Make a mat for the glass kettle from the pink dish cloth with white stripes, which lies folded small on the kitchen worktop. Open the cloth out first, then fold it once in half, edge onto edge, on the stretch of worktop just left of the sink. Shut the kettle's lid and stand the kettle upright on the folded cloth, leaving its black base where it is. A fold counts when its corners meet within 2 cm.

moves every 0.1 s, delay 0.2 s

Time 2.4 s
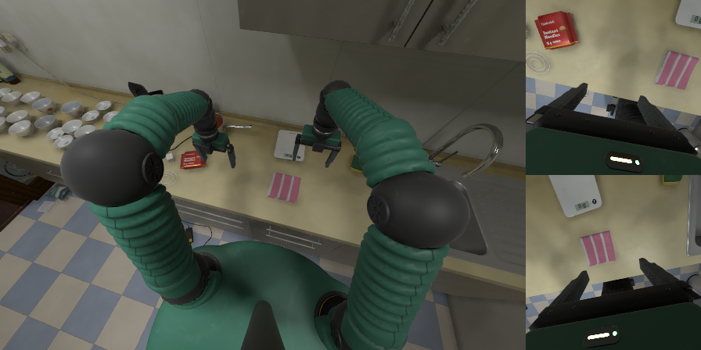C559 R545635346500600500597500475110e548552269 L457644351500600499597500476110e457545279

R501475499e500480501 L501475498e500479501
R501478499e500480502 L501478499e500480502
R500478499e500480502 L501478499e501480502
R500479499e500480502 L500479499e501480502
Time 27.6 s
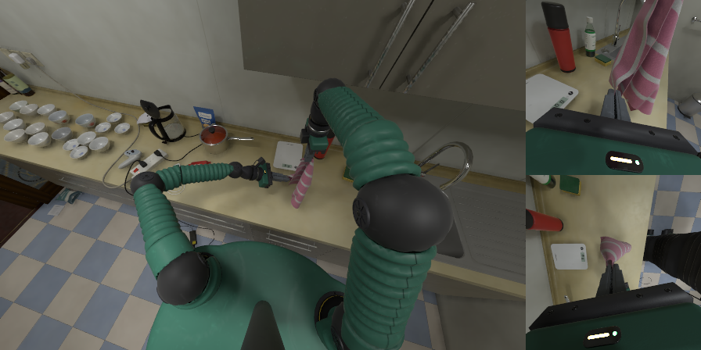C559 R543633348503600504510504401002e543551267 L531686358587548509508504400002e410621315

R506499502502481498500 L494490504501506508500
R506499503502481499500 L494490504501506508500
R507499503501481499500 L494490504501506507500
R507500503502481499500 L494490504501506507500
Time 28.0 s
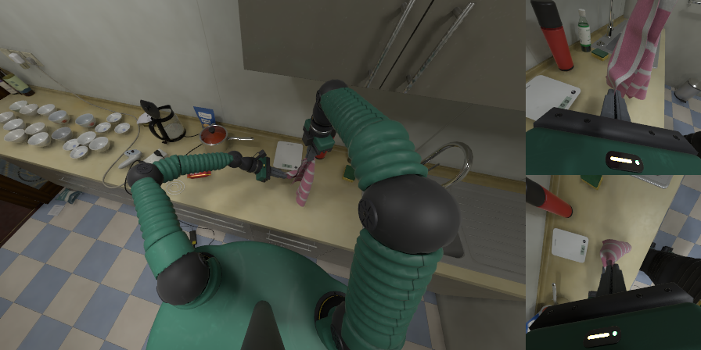C559 R545634349503600507537505407002e545551267 L528682360582557502498506400002e414611317

R507501503502481498500 L494490504501506507500
R506501504502481497500 L493488505503505507500
R507501505502482497500 L493487506504504507500
R508501505503482496500 L493486508505502507500
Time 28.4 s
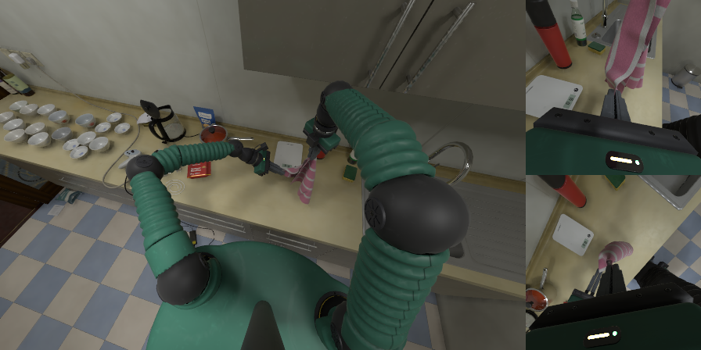C559 R548634352503599510562506422002e547551267 L525678362576565496489507401002e417604318

R508502505503482495500 L493485509505500507500
R508502505503482495500 L493485509506500507500
R508502506503482495500 L494485509506501507500
R507502507503482495500 L494485510506501507500
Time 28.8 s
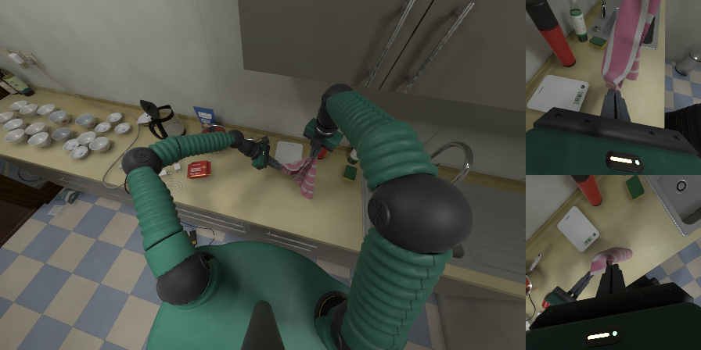C559 R550636355506599515581504441002e548551267 L521673366569572499485513402002e420595317

R507503507503482494500 L494485510506500507500
R508503508503482494500 L493485510506500507500
R508503508503482495500 L493484510506500507500
R507503508503482495500 L494484510506500506500
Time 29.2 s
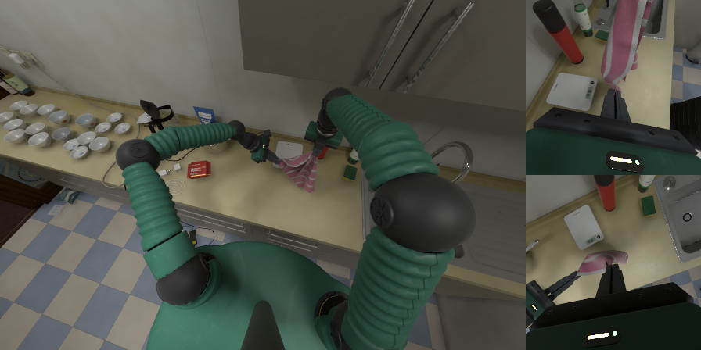C559 R553637358509597520594499465002e549551268 L518667371561579505483519403002e424586315

R508503508504481495500 L494484510506500506500
R508503508504481495500 L494485511506500507500
R507503508503482495500 L494485511506500507500
R507504508503482495500 L495486511506501507500
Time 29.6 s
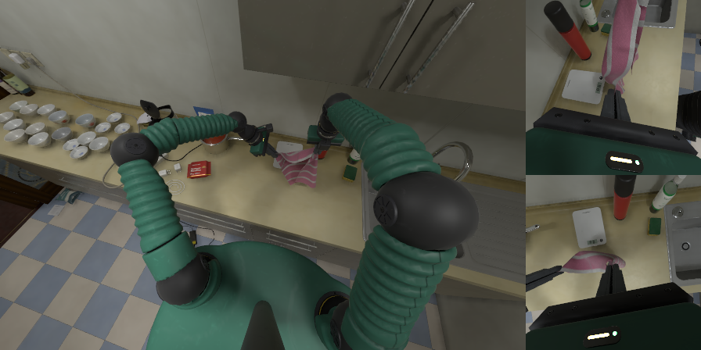C559 R556639362510596527599492492002e551551268 L515661376554584512481526405002e427579313

R506504508503482494500 L495488512506500507500
R507505509503482494500 L495490513506499507500
R507505510502483493500 L496490512506499506500
R509506511501483492500 L496491511506498505500
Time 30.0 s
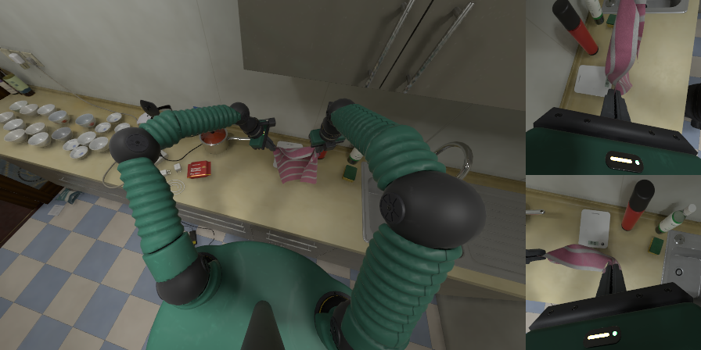C559 R559642367509594534597484518002e553552269 L512656381545587519478531408002e432574312

R508506512501483492500 L496493512505497505500
R508507512501483492500 L497494512505497506500
R508506513501483491500 L498493513505497506500
R508507512501483491500 L498494512506497505500
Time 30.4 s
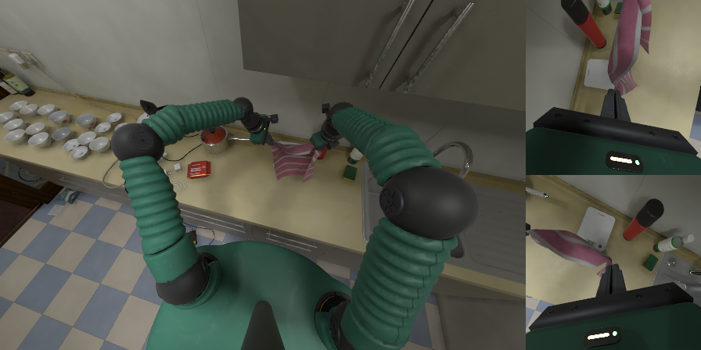C559 R562645372511592537587473541002e555555273 L510653387537589527478536409002e437571311

R507507512501483491500 L497495513506497505500
R507507512501483491500 L498495513505497505500
R507506512501483492500 L498494513505497505500
R507507512501483492500 L497495513505497505500
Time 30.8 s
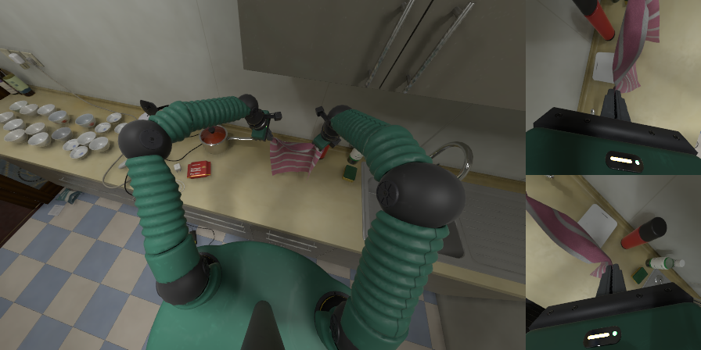C559 R565649378513590541570463561002e557558277 L509652393529589535479541411002e442569311

R507507512501483491500 L498495513506497506500
R507507512501483491500 L498494514506497506500
R507507512501483492500 L497494513505497505500
R507506513501483492500 L497495513505497505500
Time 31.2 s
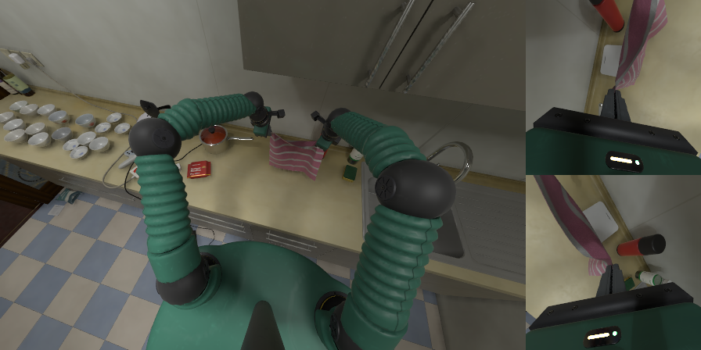C559 R567652384513588545547455576002e559562281 L508650399520589542479546414002e448568311

R506506511501484492500 L498495512505498505500
R504503506501490495500 L499496507504499503500
hold
R500498498 L499497498
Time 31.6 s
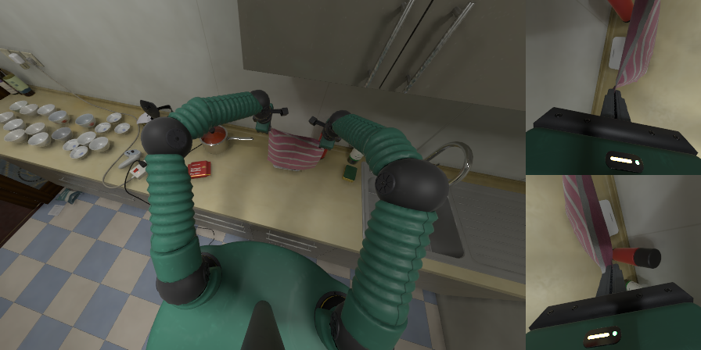C559 R570656389512587548523450584002e562565283 L507649405513587548479550416002e452568311

L499497498
hold
hold
hold
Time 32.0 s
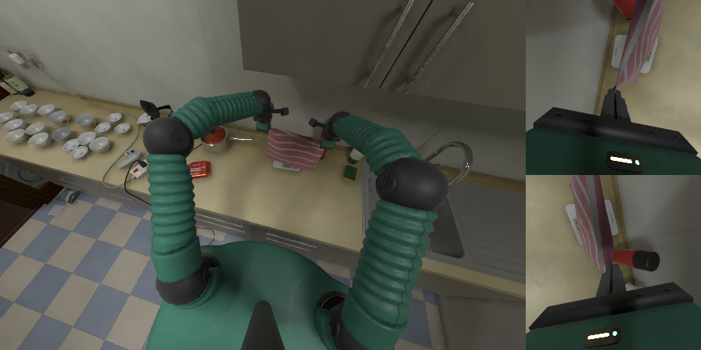C559 R570656390512586549521450584002e562565284 L506649406512586549479550416002e452568312

hold
R499498499 L499498499
hold
R500498498500499499500
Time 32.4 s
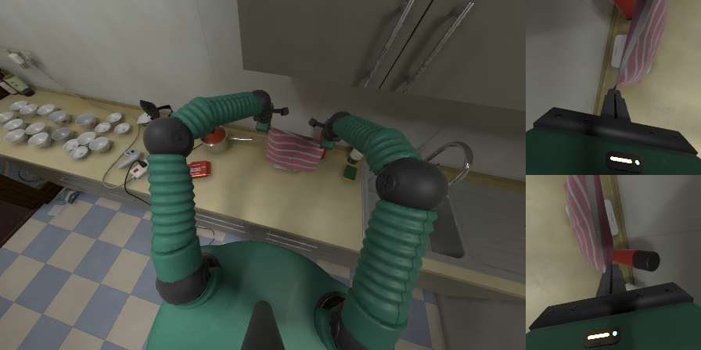C559 R570656390512587549522450584002e562566284 L506649406512586549479550416002e452568311

L500499498
R500499498500500500500
R500499499
hold
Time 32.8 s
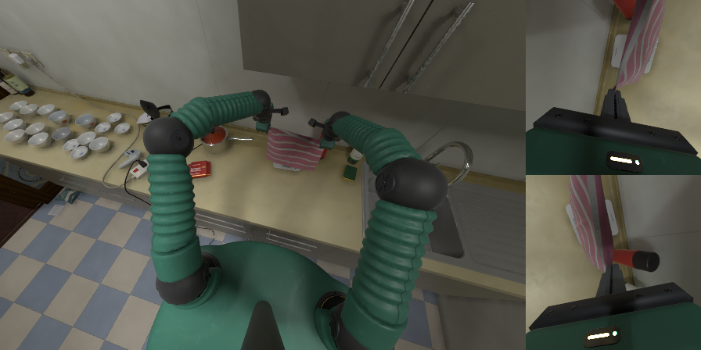C559 R570656390512586549521450584002e562565284 L506649406512586549479550416002e452568311

hold
R500498498
hold
hold
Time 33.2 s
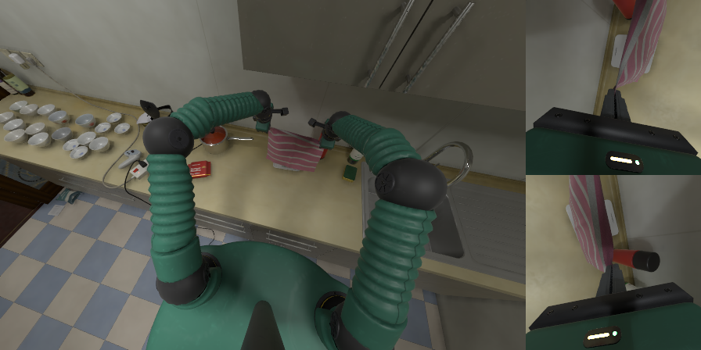C559 R570656390512587549521450584002e562566284 L506649406512586549479550416002e452568311

hold
hold
L500498499
hold
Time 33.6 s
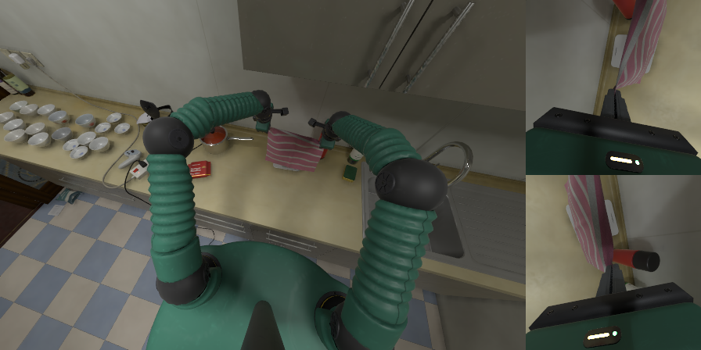C559 R570656390512587549521450584002e562566284 L506649406512586549479550416002e452568311

hold
hold
hold
hold
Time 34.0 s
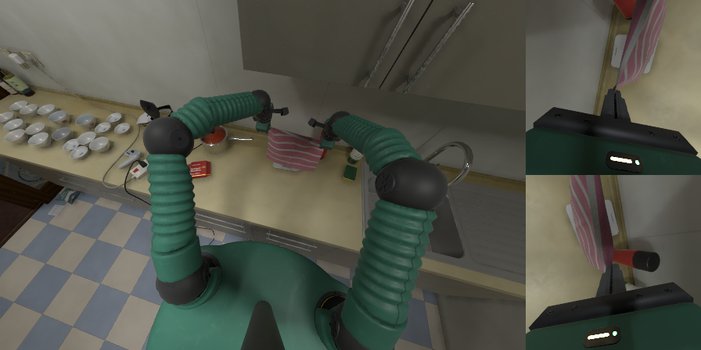C559 R570656390512587549521450584002e562565284 L506649406512586549479550416002e452568311

hold
hold
hold
hold
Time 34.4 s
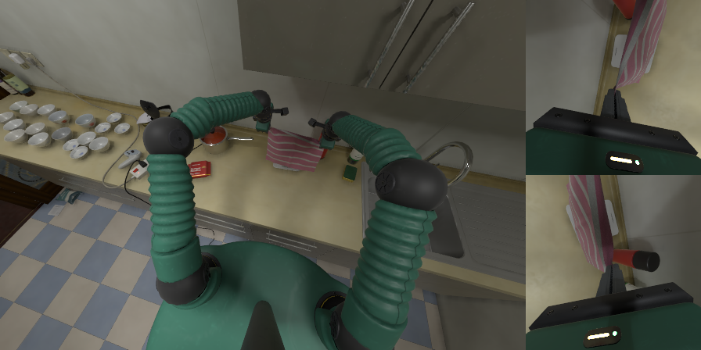C559 R570656390512587549521450584002e562565284 L506649406512586549479550416002e452568311

R498506491499500500500 L498505491
R497514484 L496512483
R496517480498500500500 L495515480
R495517479498500501500 L495515479
R494516478497500501500 L495514477
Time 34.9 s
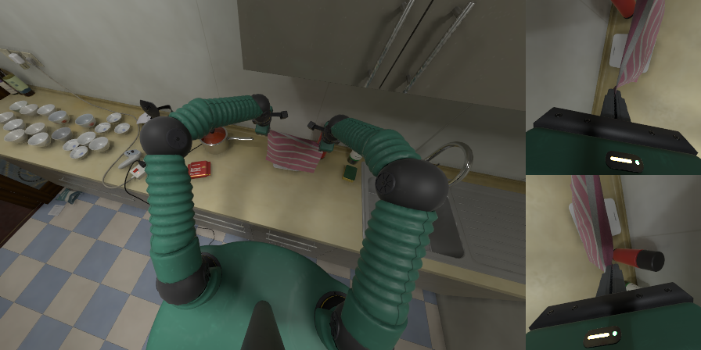C559 R569660386512587548521451584002e561564282 L505653401512586549479551416002e451566309

R494515477496499501500 L495514475
R494513475495499501500 L493513473e499491491
R494512474495500501500 L493513471e500491490
R493512473496500501500 L493513470e503490489
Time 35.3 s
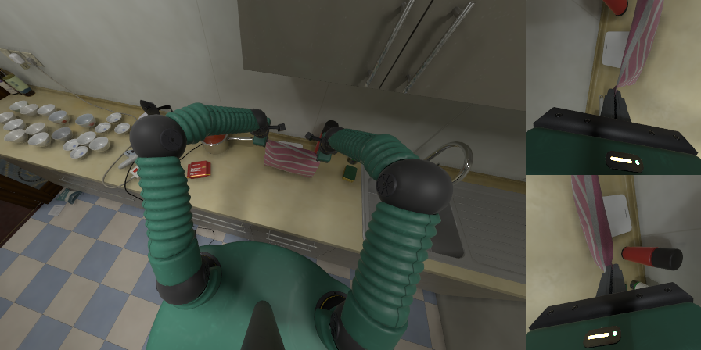C559 R567667377511589544521455587002e561562281 L503659392512586549479551416002e451561304

R494511475496500501500 L494512472
R497506484 L496507482
hold
R500499499499500500500
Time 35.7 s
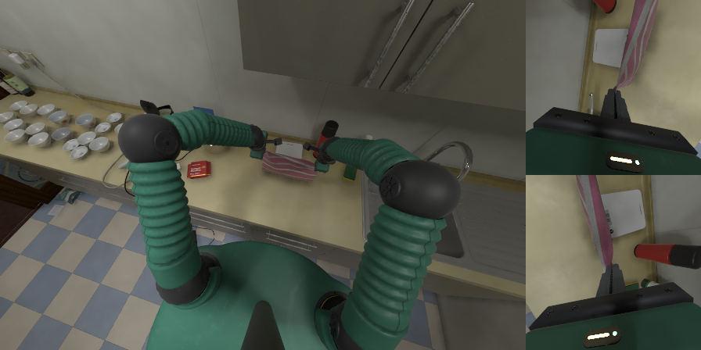C559 R564673367510592538522460589002e560560279 L500665381512586549479551417002e453557300

L500499500
hold
hold
hold
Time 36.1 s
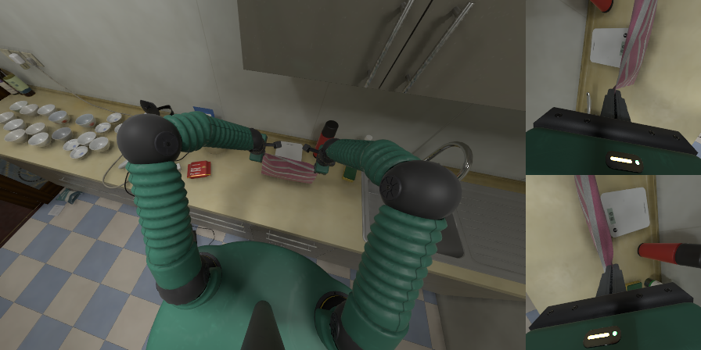C559 R564673366509592537522461590002e560561279 L500666381512586549479550416002e453557300

L500497498
hold
hold
hold
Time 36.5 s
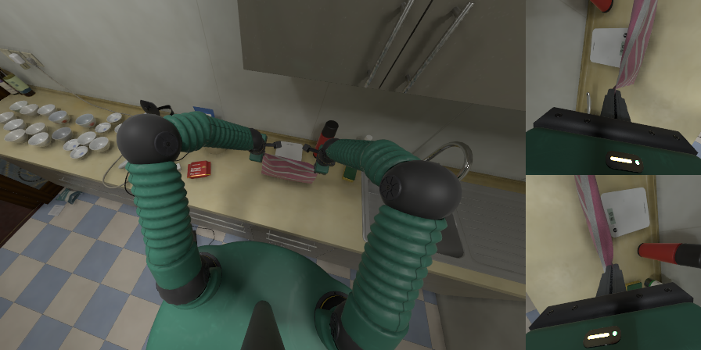C559 R564673366509592537522461589002e560561279 L500665381512586549479550416002e453557300

hold
hold
hold
Le507498498
Le517496495
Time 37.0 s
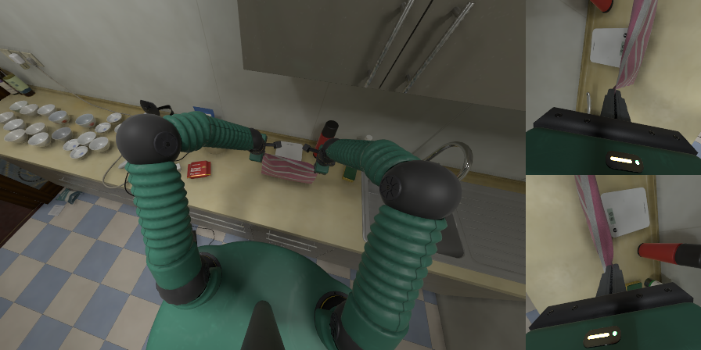C559 R564673366509592537522461589002e560561279 L500665381512586549479550416002e453557300

R500498498 Le521495493
Le521496493
Le519497493
Le517498494
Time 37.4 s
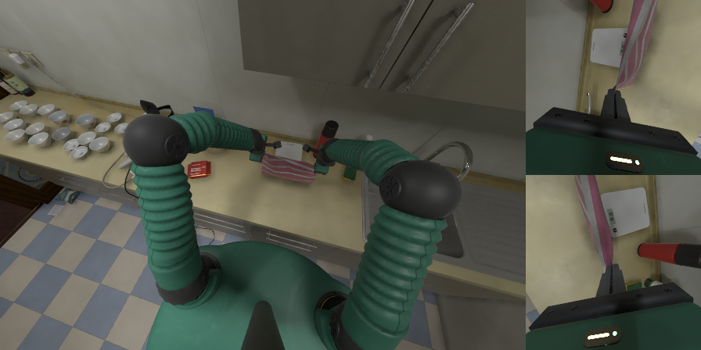C559 R564673366509592537522461590002e560560279 L500665381512586549479550416002e461554297

Le516499495
Le515499496
L500499498e514500496
R498506491499500501500 L497507488e514500495
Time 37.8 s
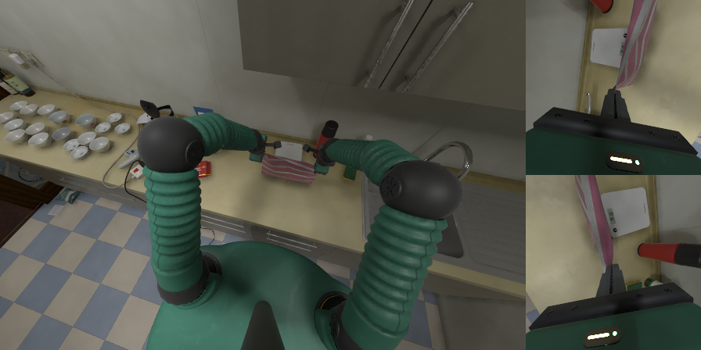C559 R564673366509592537522461590002e560560279 L500665381512586549479550416002e467553294

R495517480496500501500 L494519475501500500500
R493522473494500501500 L491526467
R493523472493500501500 L491527465
R493524472493500502500 L492528465
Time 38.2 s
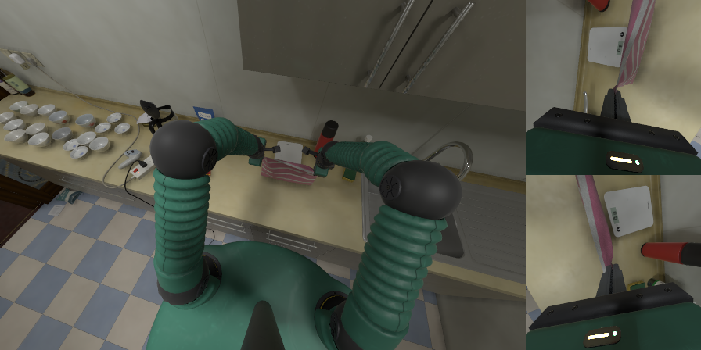C559 R563678361508594534523465591002e559561280 L498671374513586550479551417002e474553290

R493526472493500502500 L492530465
R493527472493500502500 L492532466501499500500
R493528470493500502500 L492533466e525518507
R492529469492500502500 L491533466502500500500e516519515
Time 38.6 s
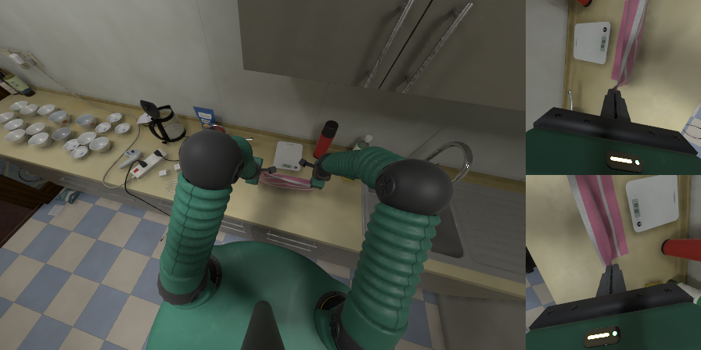C559 R560689350506597525524474594002e560563283 L495684360513586550479551417002e487557289

R492529469492500502500 L490534466e513523520
R491529469493500502500 L490535466502500499500e516529522
R492530469493500502500 L491535466e519535522
R492529469492499502500 L491535466e518540523
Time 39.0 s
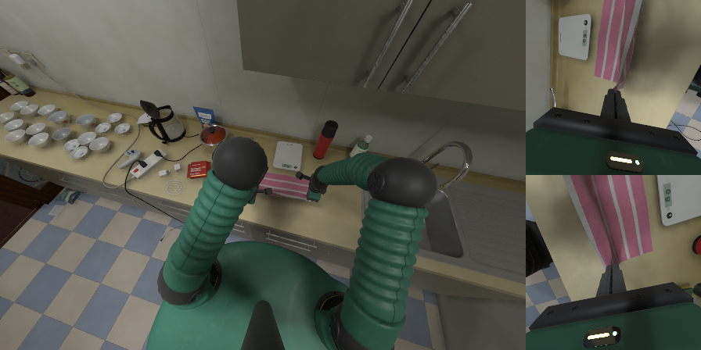C559 R557702337503599514524485596002e559568287 L491699346512585552479553418002e494567296

R492529469492499502500 L492535466501501499500e519546522
R493528473494500501500 L493532470502500499500e515547521
R495526480495500501500 L494527475e511544517
R497524488 L495523481e504535515
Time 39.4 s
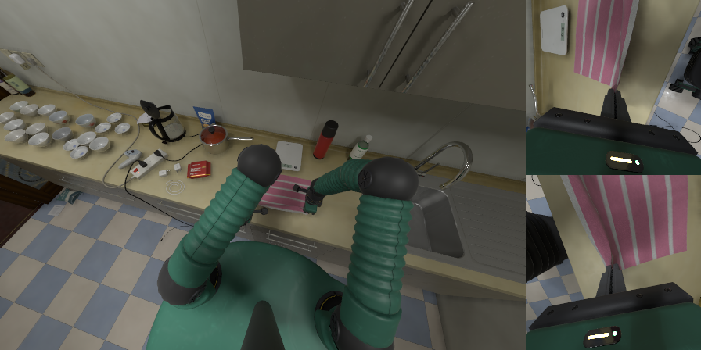C559 R553715325501600503524497597002e559575292 L487714332513584553479555419002e501585305

R498522494 L496519486e502528511
R499514497 L498511492e501518505
R500504499 L499503496e500507502
hold
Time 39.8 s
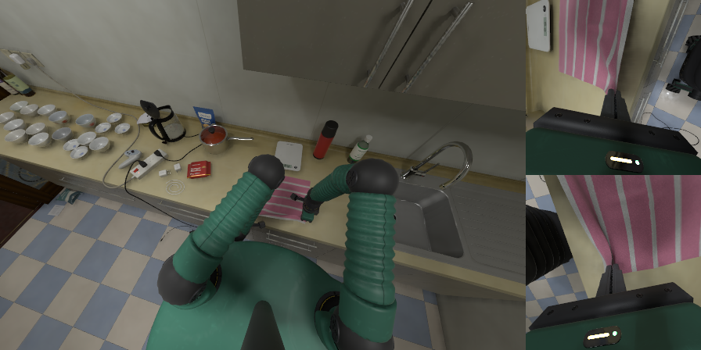C559 R552725320500600500524500597002e558583297 L486724325513583554480556419002e503597309

R499499499
hold
hold
L499499500
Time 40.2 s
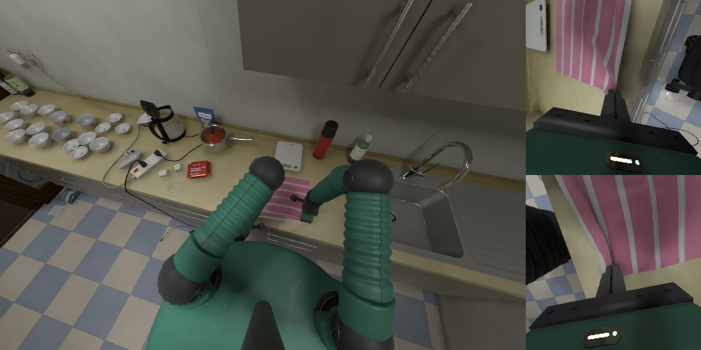C559 R552726321500600500524500597002e557583297 L486724325513583554480556419002e503597310

L499500501
R500499499
hold
hold
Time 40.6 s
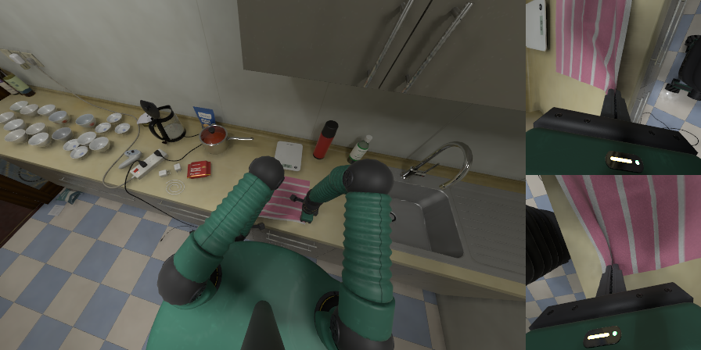C559 R552726320500600500524500597002e558583297 L486725325513583554480556419002e503598310

R500499499500500500515 L500498498
R500500499500500500532 L499499496499500500500
L499499494498500501500
L498499494497500501514
R499499499 L499499496498500500506
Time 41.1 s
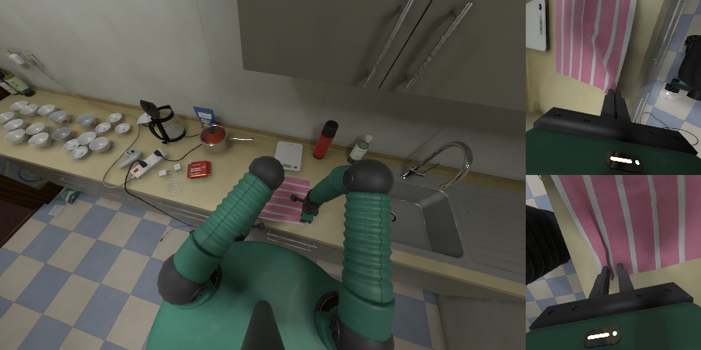C559 R552726320500600500524500597033e558583297 L485725324513584553480555419002e503597310

hold
hold
R500499500 L499499499500500500505
hold
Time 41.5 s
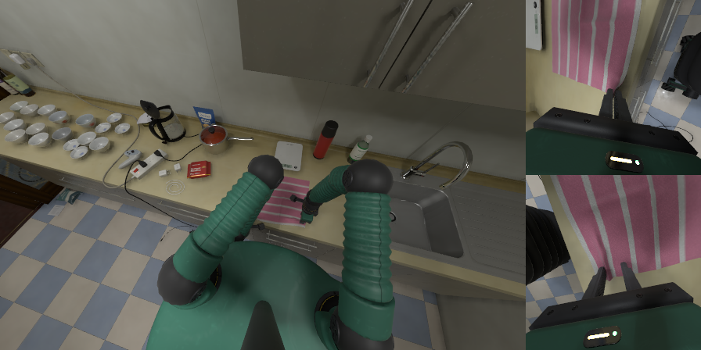C559 R552727320500600500524500597034e558583297 L485725323513585551480553418006e502596310

hold
hold
R499499496 L499498498
R496499486 L498498493496500501500
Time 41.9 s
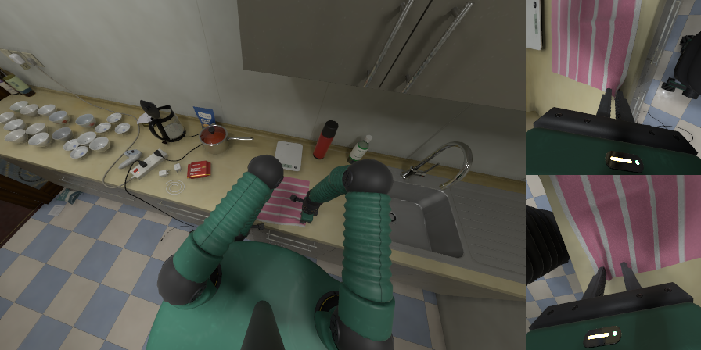C559 R552727321500600500524500597034e558584297 L485725323513585551480553418011e502596310

R493499474 L497499488492500502503
R491498468 L496499486490500503500
R492497469 L496497486489501503508
R495489479 L498491492486500503500
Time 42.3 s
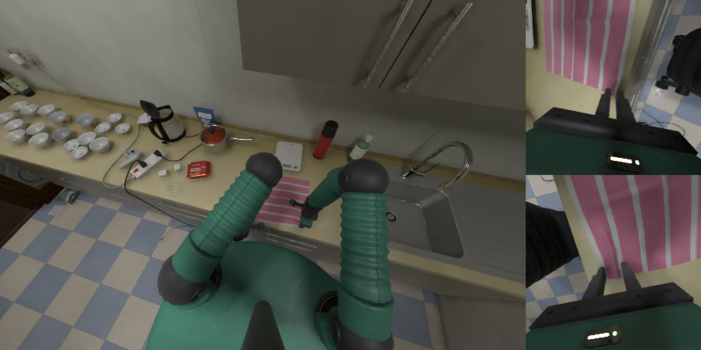C559 R550727312500600500524500597034e552582296 L484725319510590543479544413014e500592309

R498480491500501500497 L500484499484500504509
R500475500500500500497 L502479506483500505500
R502474507 L502478511483500505500
R505478520 L505480524486500504500
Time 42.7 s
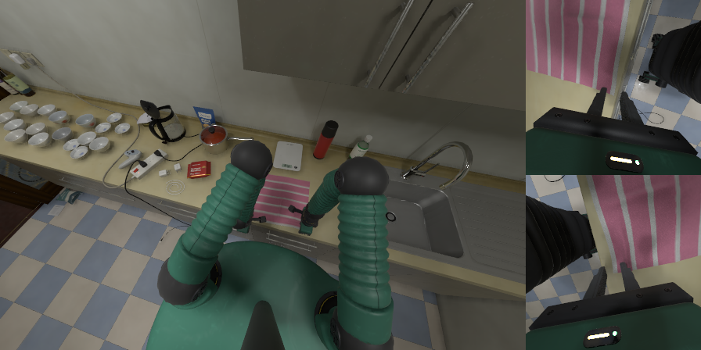C559 R549720307500600501524499597031e551575292 L484720318506597523477523406030e491576307

R509483534 L508483537490500503500
R512489545 L511488547494500501500
R513493550 L513492552496500501500
R513494552 L513494553496500501500
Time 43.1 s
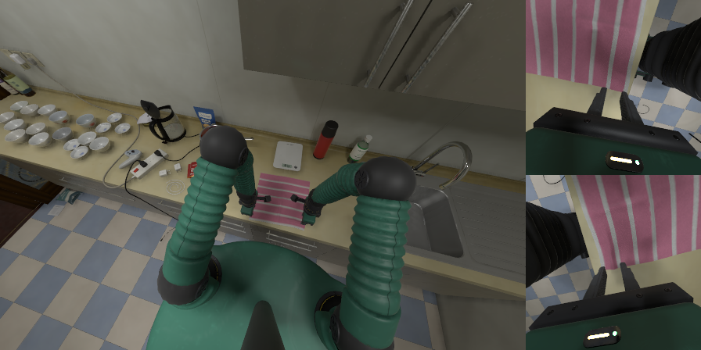C559 R553713321500600500524499597031e560572290 L488713333502600507476508403030e479569308

R513494552 L513494552496500501500
R513495551 L513495550497500500500
R512497550 L514496549498500500500e501527517
R513499551 L515499551
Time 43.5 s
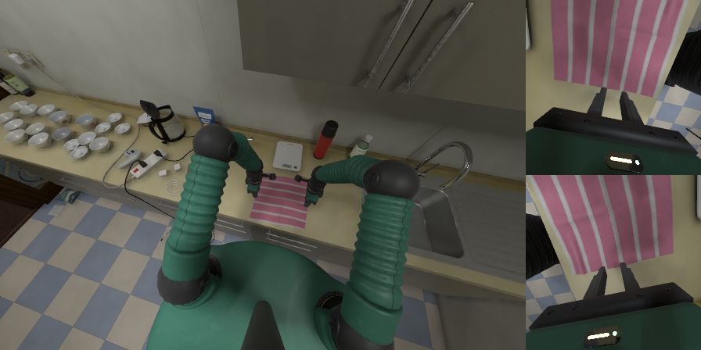C559 R558711342500600500524500597031e567581294 L493711355500600501476501403030e473577315

R513502553 L516502553
R514505553 L515505553
R512506549 L514505550501500500500
R507503530 L509503532
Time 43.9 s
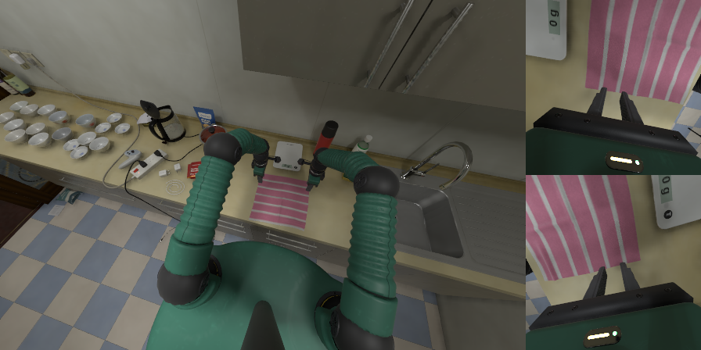C559 R563712365500600499524501597031e568599301 L499712377500600499476499403030e475593322

R502500510
hold
hold
hold
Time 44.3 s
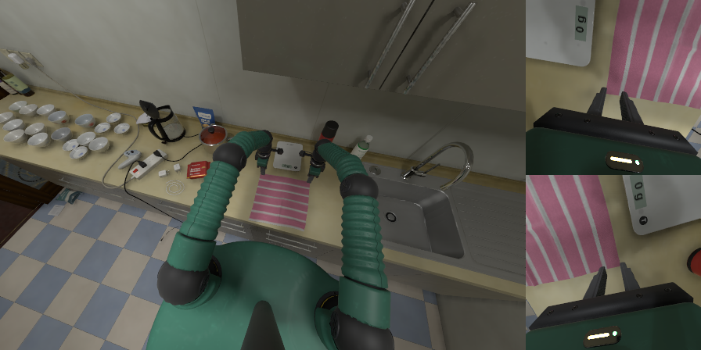C559 R565714372500600500524500597031e566608302 L502714385500600499476499403030e476601324

hold
R500500500
R500500500 L500499500
R500499499
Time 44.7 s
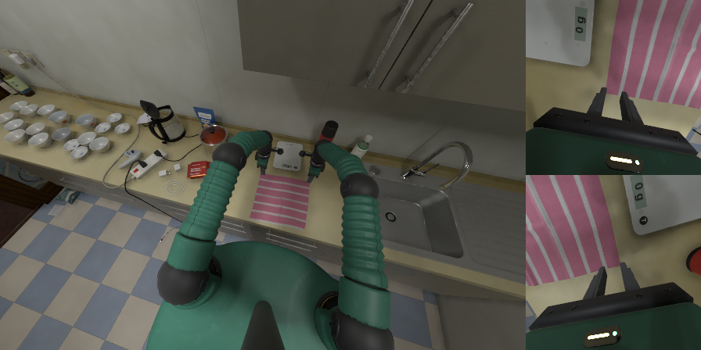C559 R565714373500600500524500597031e566608302 L502714385500600500476500403030e477601324

hold
hold
hold
R502513500500499500500 L496514502500498500500
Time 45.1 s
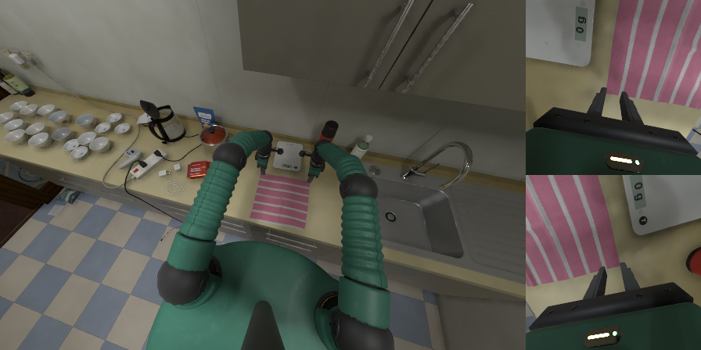C559 R565714373500600500524500597031e566609303 L502714385500600500476500403030e477601324

R503527500500497500500 L493528506500497500500
R503530500 L492530506500497500500
R502524501500498500500 L494524504
R501517499 L497517501501499500500
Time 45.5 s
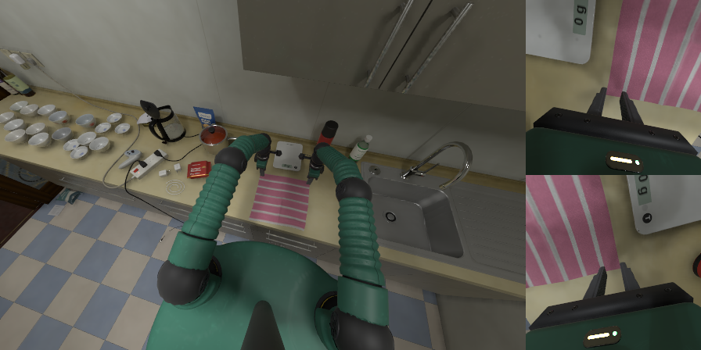C559 R566723373500600500521500598031e566618303 L500723387500600499479499402030e476611326

R500511497 L499510499
L500504498
hold
R499501499
